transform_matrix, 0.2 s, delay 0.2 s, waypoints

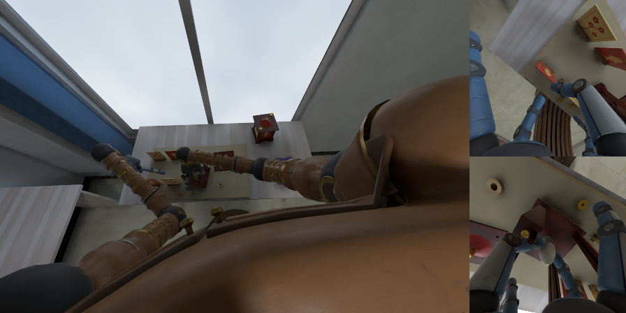R 528 98 839, 0 0 -100, 65 76 0, 33, tips 0 -27 179, 120 0 175, -1 25 178, -126 0 173. L 576 397 970, 0 0 -100, 95 -31 0, 24, tips 0 22 179, 145 0 158, 0 -21 179, -145 0 158. Camera 95 -20 1847, 41 -15 -90, -35 -94 0
right matrix: -0.764 0.645 0.005 0.528 0.645 0.764 0.001 0.098 -0.003 0.004 -1.000 0.839; gripper: 0.033; thumb: 0.000 -0.027 0.179; index: 0.120 0.000 0.175; middle: -0.001 0.025 0.178; ring: -0.126 0.000 0.173
left matrix: 0.308 0.951 0.000 0.576 0.951 -0.308 0.001 0.397 0.001 0.000 -1.000 0.970; gripper: 0.024; thumb: 0.000 0.022 0.179; index: 0.145 0.000 0.158; middle: 0.000 -0.021 0.179; ring: -0.145 0.000 0.158

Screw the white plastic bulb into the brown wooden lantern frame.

right matrix: -0.974 0.226 0.005 0.529 0.226 0.974 0.001 0.097 -0.004 0.002 -1.000 0.840; gripper: 0.032; thumb: 0.000 -0.027 0.178; index: 0.119 0.000 0.176; middle: 0.000 0.025 0.178
left matrix: 0.308 0.951 0.000 0.577 0.951 -0.308 0.001 0.397 0.001 0.000 -1.000 0.970; gripper: 0.023; thumb: 0.000 0.022 0.178; index: 0.146 0.000 0.158; ring: -0.146 0.000 0.158
